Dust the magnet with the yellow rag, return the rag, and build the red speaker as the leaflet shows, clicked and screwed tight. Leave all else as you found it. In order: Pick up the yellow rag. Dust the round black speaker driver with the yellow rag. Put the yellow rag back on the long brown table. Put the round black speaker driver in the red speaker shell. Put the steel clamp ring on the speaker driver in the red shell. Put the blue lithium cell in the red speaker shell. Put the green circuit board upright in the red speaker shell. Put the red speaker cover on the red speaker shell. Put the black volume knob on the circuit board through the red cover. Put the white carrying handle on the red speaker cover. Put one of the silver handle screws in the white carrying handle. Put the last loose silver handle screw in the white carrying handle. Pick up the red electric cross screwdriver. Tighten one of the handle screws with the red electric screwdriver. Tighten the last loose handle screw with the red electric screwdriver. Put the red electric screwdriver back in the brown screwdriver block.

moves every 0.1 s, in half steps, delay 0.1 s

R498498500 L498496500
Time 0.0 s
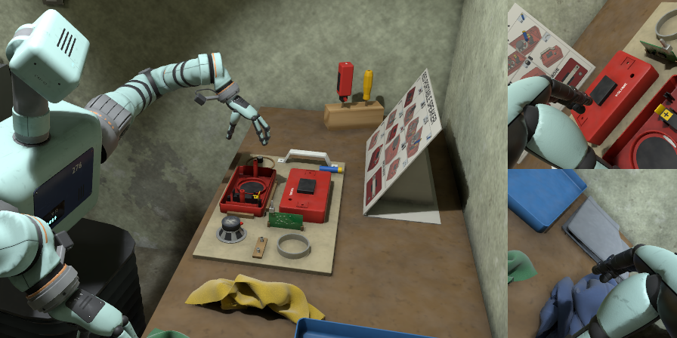C530 R451634369500600500594500466080t513490603i518589604m503590605e359592348 L496644548500600500406500534081t513510603i518411604m503411605e425626605

L498498500
L501500494498502500500
L505502487496508501500e518508494
L511506478495512503500e528510492
L515508468493516505500e537512490
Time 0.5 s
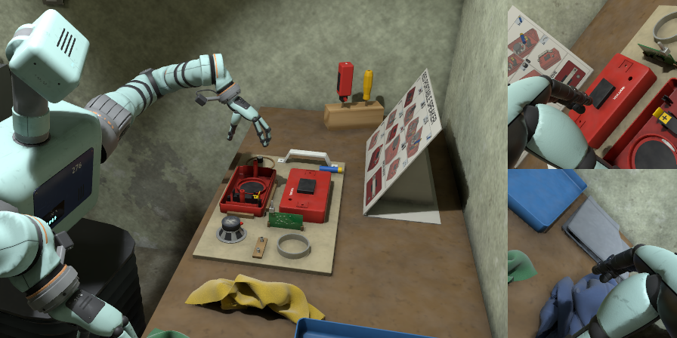C530 R451634369500600500594500466080t513490603i518589604m503590605e359593348 L497644546499600498407500536081t513510603i518411604m503411605e427627605

L519510459490520506500e544512487
L523510450491522504500e550514484
L524506444491526504500e555510481
L526506438493528505500e562508477
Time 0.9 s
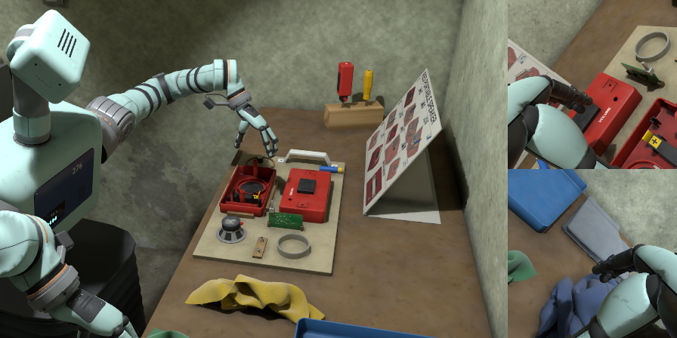C530 R451634369500600500594500466080t513490603i518589604m503590605e359593348 L501647537494600493413499549081t513510603i518411604m503411605e436629602

L528502435493530503500e566500471
L528500435494530501500e564494469
L530496439496528499500e562486466
L531492443498526500500e561482464
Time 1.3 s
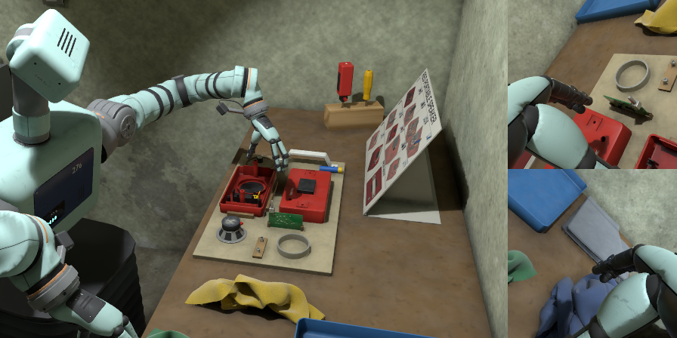C530 R451634369500600500594500466080t513490603i518589604m503590605e359592348 L508649523489599491426498568081t513510603i518411604m503411605e450628596

L531486449500524498500e557472463
L534482458501522494500e546462469
L533478468502518492500e539460470
L534476477502514492500e533460472
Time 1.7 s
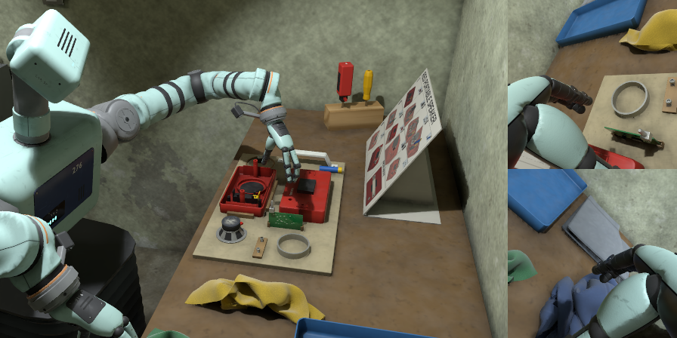C530 R451635369500600500594500466080t513490603i518589604m503590605e359592348 L515647512488599494440498580081t513510603i518411604m503411605e462622588

L532474484502510490500e526458475
L532472495504508491500e516456481
L529472500504506491500e514462483
L524474503502504490500e508472490
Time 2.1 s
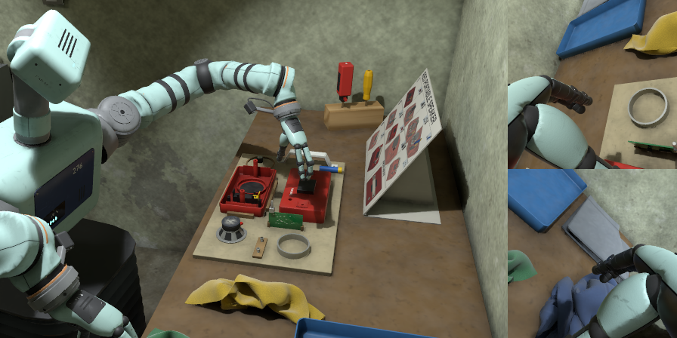C530 R451634369500600500594500466080t513490603i518589604m503590605e359592349 L523642508493600498448498585081t513510603i518411604m503411605e468612584

L519478506502502492500e506478493
Re504500499 L517480506501500494500e504480493
L511484504501500496500e501484494
L505490503
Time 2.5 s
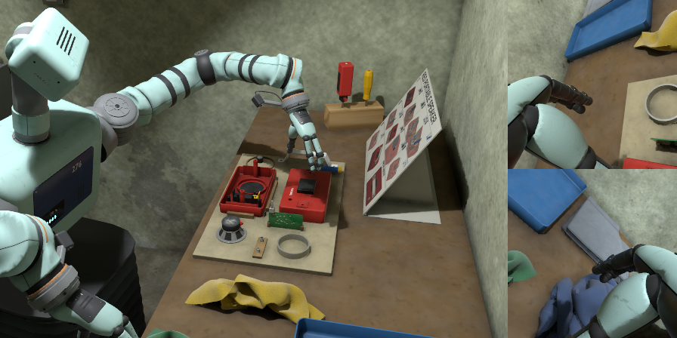C530 R451634369500600500594500466080t513490603i518589604m503590605e359592349 L529637509499600500449500586081t513510603i518411604m503411605e468606582

hold
hold
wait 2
L498496502
L496494501
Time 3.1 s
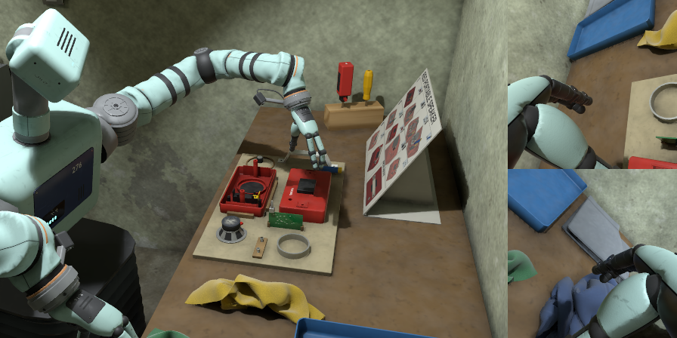C530 R451634369500600500594500466080t513490603i518589604m503590605e359592349 L530637510499600500449500586081t513510603i518411604m503411605e468605581

hold
hold
hold
B499502500
B498510500
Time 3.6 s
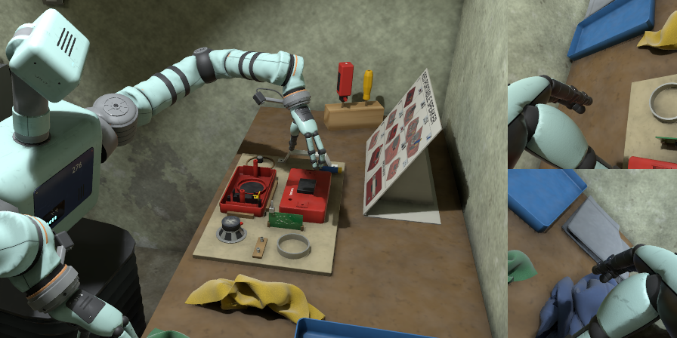C530 R451634369500600500594500466080t513490603i518589604m503590605e359592349 L529636510499600500449500586081t513510603i518411604m503411605e468605582

B496520501
B494530502
L499500512498500500500 B492539502
B490547502
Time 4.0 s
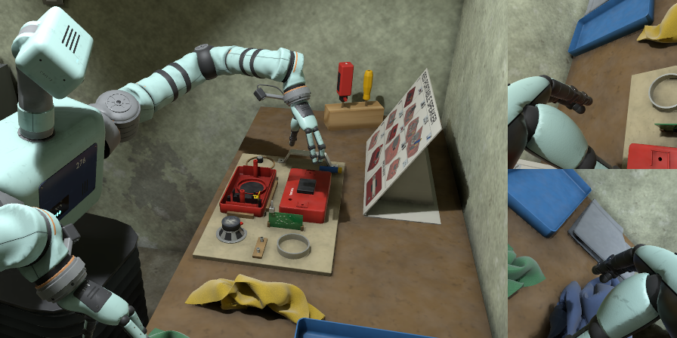C530 R452635376500600501594500467080t513490603i518589604m503590605e361592357 L530636517499600500449499586081t513510603i518411604m503411605e469605590

B488554502
B487559503
B486563503
B486564503
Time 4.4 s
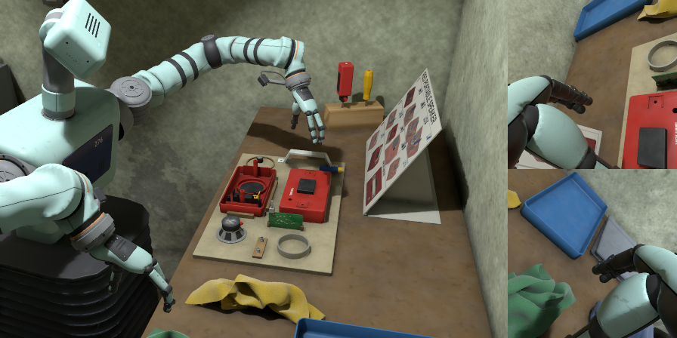C530 R456635401500600500595500467080t513490603i518589604m503590605e365592381 L533636543500600500448500586081t513510603i518411604m503411605e471605615

L499498504 B486563503
B487562503
B488559503
B488553503
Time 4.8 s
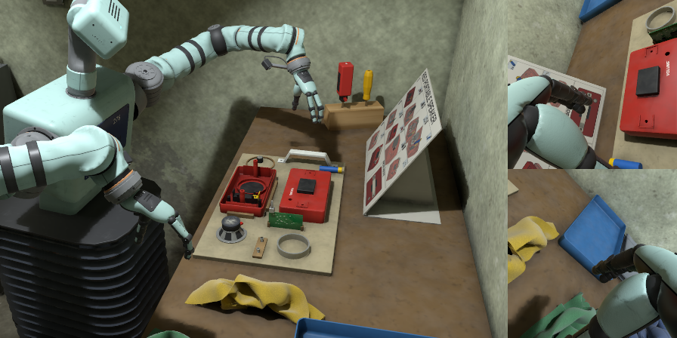C530 R460634431500600500595500468080t513490603i518589604m503590605e369592409 L536636574500600500448500585081t513510603i518411604m503411605e474605644

R497498497 B490546502
B492538502
B494529501
B496519501
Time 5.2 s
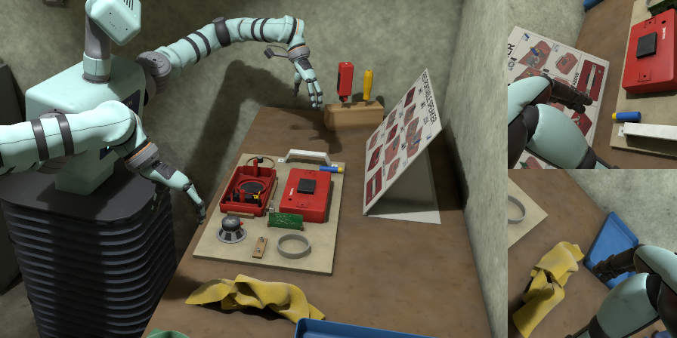C530 R464634454500600500595500469080t513490603i518589604m503590605e372592430 L538636596500600499447500585081t513510603i518411604m503411605e475605666

B498509501
hold
hold
hold
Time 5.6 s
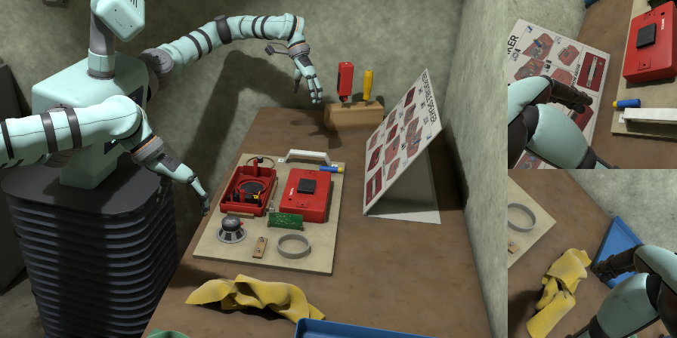C530 R465634458500600500595500469080t513490603i518589604m503590605e373592436 L539636602500600500447500585081t513510603i518411604m503411605e476605671

hold
hold
hold
hold
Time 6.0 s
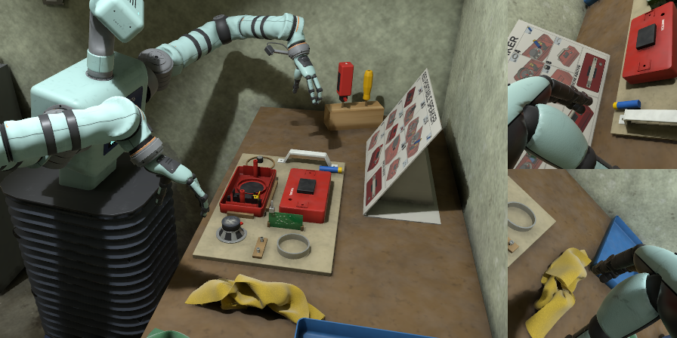C530 R464634458500600500595500469080t513490603i518589604m503590605e373592436 L539636601500600500447500585081t513510603i518411604m503411605e475605671

hold
R507504495500510500500
R516510493500522500500
R525516489500530500500
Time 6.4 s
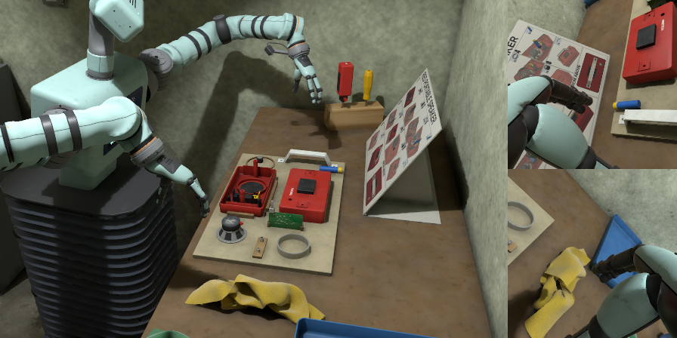C530 R465635458500600500594500466080t513490603i518589604m503590605e375593435 L539636601500600500447500585081t513510603i518411604m503411605e475605671

R532520486500534500500
R532520486498536500500
R532520486498536500500
R532520486498536500500
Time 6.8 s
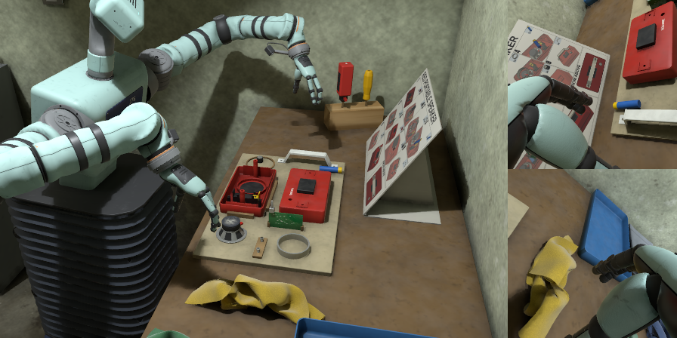C530 R472640455499600501583501444080t513490603i518589604m503590605e388604430 L539636601500600500447500585081t513510603i518411604m503411605e476605671

R532520486498536498500
R532522486498536498500
R532522486498536500500e558514506
R532522486500536500500e559498513
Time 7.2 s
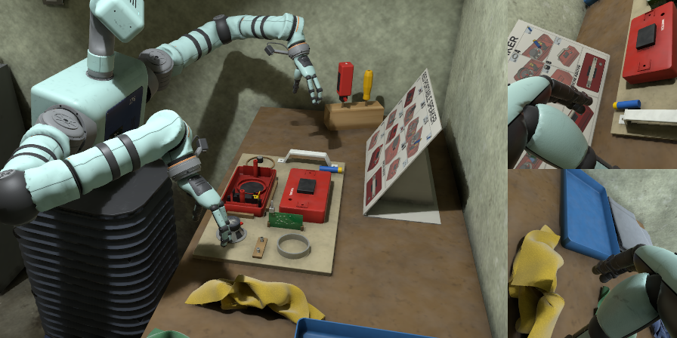C530 R479645452500600501564500423080t513490603i518589604m503590605e401610430 L539636601500600500447500585081t513510603i518411604m503411605e475605671

R532520486500536500500e552490513
R532518484498536500500e552488515
R532520484498536500500e553492518
R532520484498536500500e551490519
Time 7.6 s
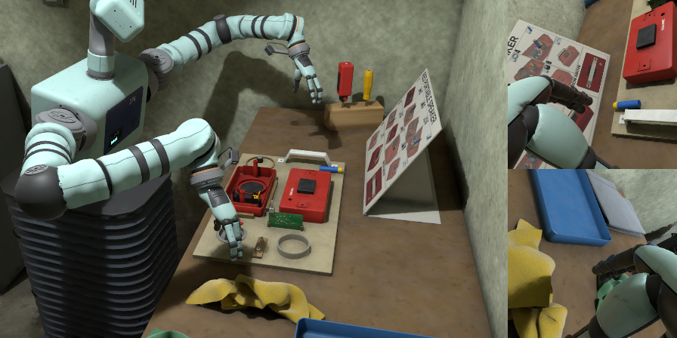C530 R487650448500600501540501408080t513490603i518589604m503590605e412608432 L539636601500600500447500585081t513510603i518411604m503411605e475605672

R532520486498536498500e554488524
R529520488500534498500e548494523
R525516487500530498500e542498521
R518510492498522500500e539498521
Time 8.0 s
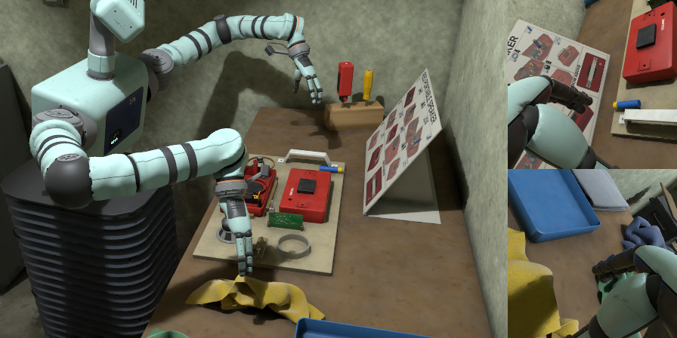C530 R494655445500600501513501401080t513490603i518589604m503590605e423606437 L539636601500600500447500585081t513510603i518411604m503411605e475605672

R511506496498514500500e529498517
R505502497
R500498498500502498500
hold
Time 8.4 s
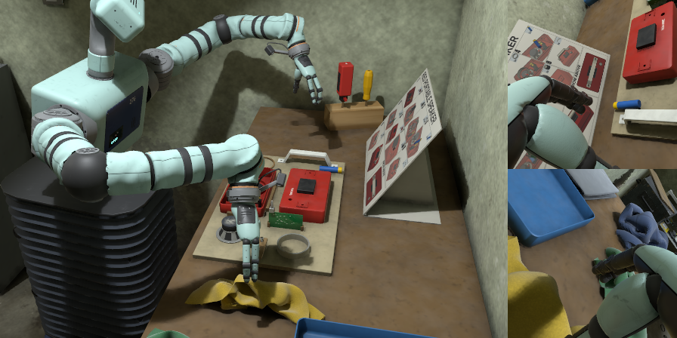C530 R498658444500600500501500400080t513490603i518589604m503590605e428605440 L539636601500600500447500585081t513510603i518411604m503411605e475604672

hold
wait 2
R496496501
R496494501
hold
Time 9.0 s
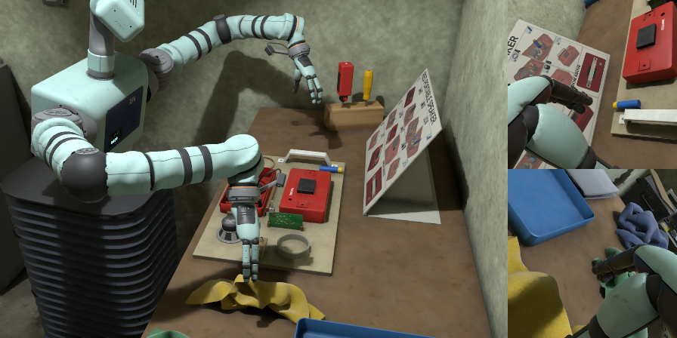C530 R498658444500600500501500400080t513490603i518589604m503590605e428605440 L539636601500600500447500585081t513510603i518411604m503411605e475604672

hold
hold
R504526499e515506507
R508556500e524514511
R510564500500500500500e524518511
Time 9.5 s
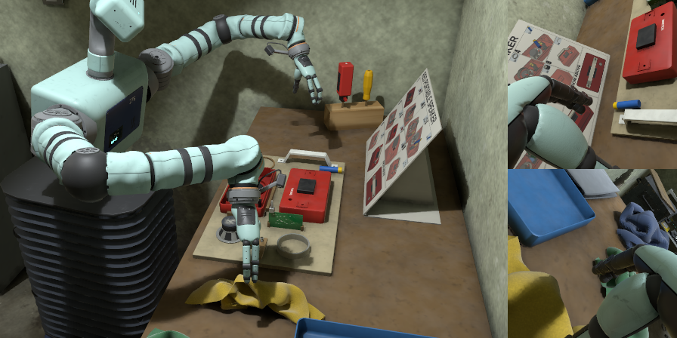C530 R498660444500600500501500400080t513490603i518589604m503590605e429605440 L539636601500600500447500585081t513510603i518411604m503411605e475604672

R508562500e526516514
R504556501e518516510
R498548500e515518507
R496544501e515520507
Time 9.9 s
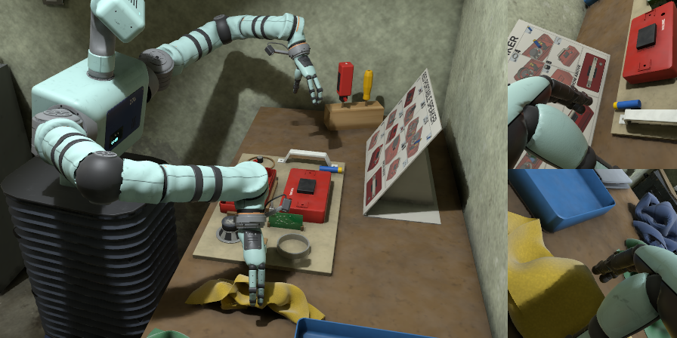C530 R501674444500600500500500400080t513490603i518589604m503590605e433608443 L539636601500600500447500585081t513510603i518411604m503411605e475605672

R498536500e509524504
R498520500
hold
hold
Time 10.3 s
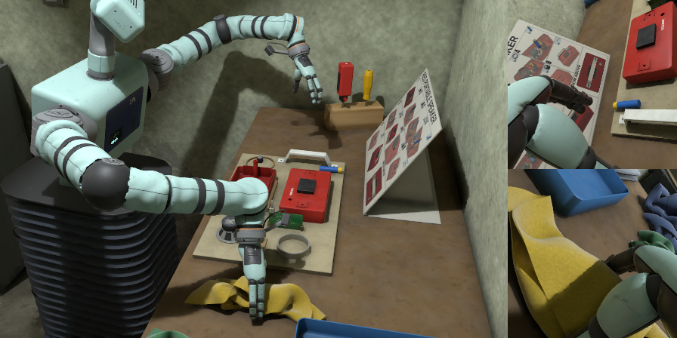C530 R500683444500600500500500400080t513490603i518589604m503590605e435612443 L539636601500600500447500585081t513510603i518411604m503411605e475605672

hold
Rt500501501i500499501m500498500
Rt500505501i500495501m500495500
Ri500495501
Rt500508501i500497500m500495500
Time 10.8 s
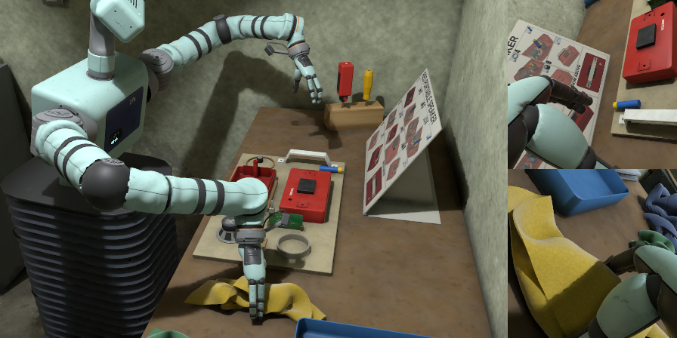C530 R500683444500600500501500400080t513492604i518586605m503587605e435612443 L539636601500600500447500585081t513510603i518411604m503411605e475605672

Ri500500499m500495500
Rt500505500i500502499m500495500
Rt500504500i500503498m500495500
Rt500504500i500503498m500495500
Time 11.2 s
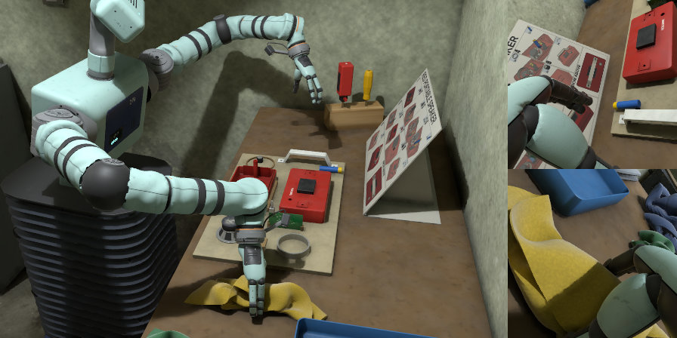C530 R500682444500600500501500400068t513499605i517579607m504581605e435612443 L539636601500600500447500585081t513510603i518411604m503411605e475605672

Rt500504500i500505498m500495500
Rt500504500i500508498m500495500
Rt500504500m500495500
Rt500504500m500495500
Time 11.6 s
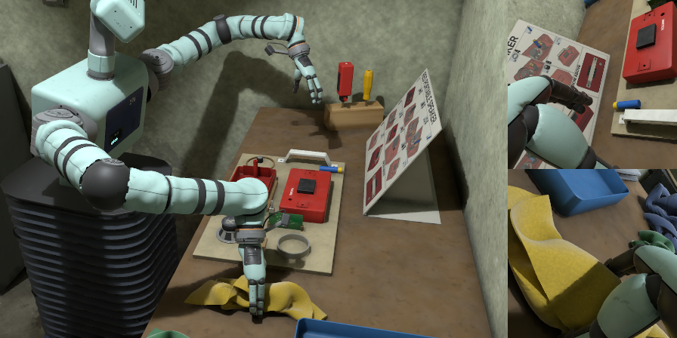C530 R500682444500600500501500400061t513504605i517582607m504575605e435612443 L539636601500600500447500585081t513510603i518411604m503411605e475605672

Rt500504500m500495500
Rt500504500m500495500
Rt500504500m500495500
Rm500495500
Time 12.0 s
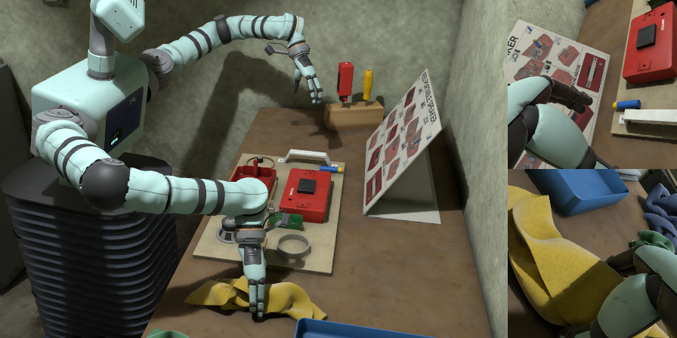C530 R500682444500600500501500400057t513508605i517587605m504569605e435612443 L539636601500600500447500585081t513510603i518411604m503411605e475605672

Rt500503500m500495500
Rt500503500m500495500
Rt500503500m500495500
Rt500503500m500495500
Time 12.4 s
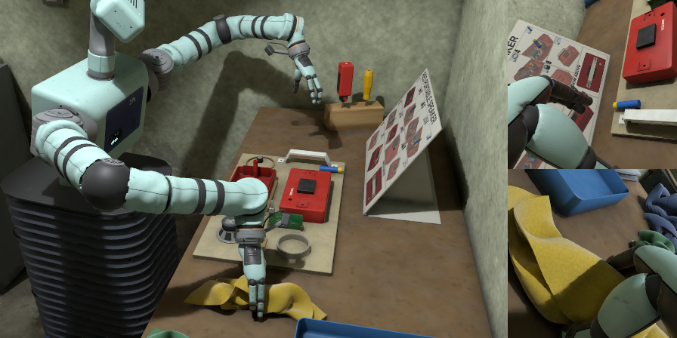C530 R500682444500600500501500400050t513512605i517587605m504563605e435612443 L539636601500600500447500585081t513510603i518411604m503411605e475605672

Rt500503500m500495500
Rt500503500m500495500
Rt500503500m500495500
Rt500503500m500495500
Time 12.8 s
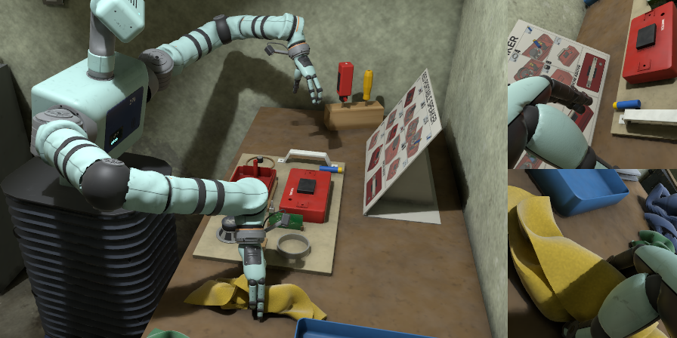C530 R500682444500600500501500400044t513515605i517587605m504557605e435612443 L539636601500600500447500585081t513510603i518411604m503411605e475605672

Rt500503500m500494500
Rt500503500m500494500
Rt500504500m500494500
Rm500494500
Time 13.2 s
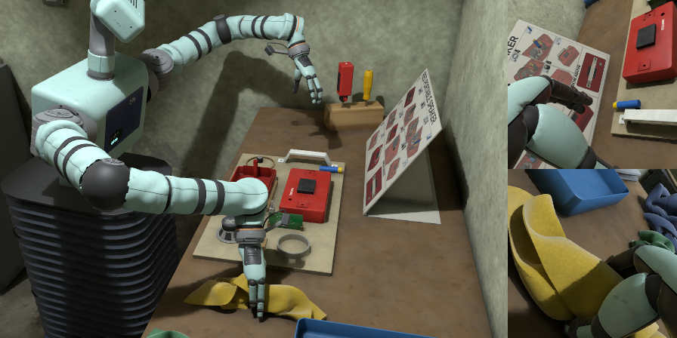C530 R500682444500600500501500400038t513518605i517587605m504551606e435612443 L539636601500600500447500585081t513510603i518411604m503411605e475605672

Rt500504500m500494499
Rt500504500m500493499
Rt500505500m500494499
Rt499505500m500494500
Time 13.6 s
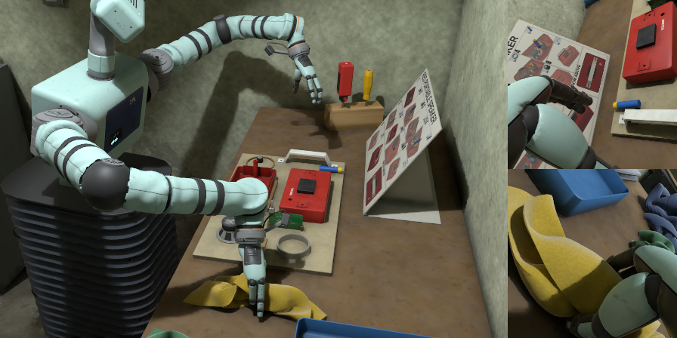C530 R500682444500600500501500400031t513521605i517587605m504544606e435612443 L539636601500600500447500585081t513510603i518411604m503411605e475605672

Rm500495499
Rt500506499
Rt500506499
Rt500506499
